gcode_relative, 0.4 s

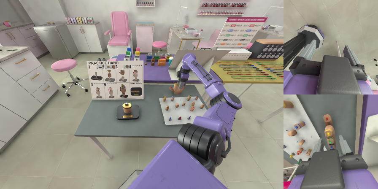R 354 -693 93, 0 0 -100, 68 -74 0, 53. L 298 439 158, 0 0 -100, 99 12 0, 94. Head -42 45. Camera 111 -55 589, 53 -47 -71, -67 -74 0

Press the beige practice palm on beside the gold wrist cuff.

T1 G91 G1 X0.6 Y0.2 Z-14.8 A0.0 B0.2 C0.4 S52.9
